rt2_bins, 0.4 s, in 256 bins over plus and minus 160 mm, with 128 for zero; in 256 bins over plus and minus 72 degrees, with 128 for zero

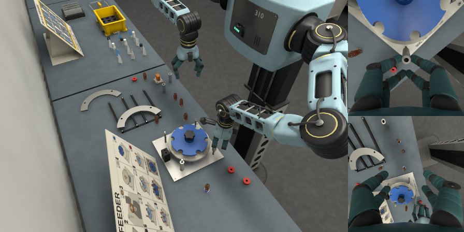R 281 -133 1102, 0 0 -100, -94 34 -1, 69, tips 18 -43 131, 19 43 131, -19 43 131, -19 -43 131. L 299 155 950, 0 -2 -100, -76 -65 1, 13, tips 18 15 131, 19 -14 130, -19 -6 130, -19 6 130. Base. Camera 714 544 1753, -31 -57 -76, -87 49 -2

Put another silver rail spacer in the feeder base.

0 128 128 128 128 128 128 96 128 128 128 128 128 128 128 128 128 128 128 128 128 128 120 128 128 128 255 128 128 128 128 128 128 128 128 128 128 128 128 128 128 128
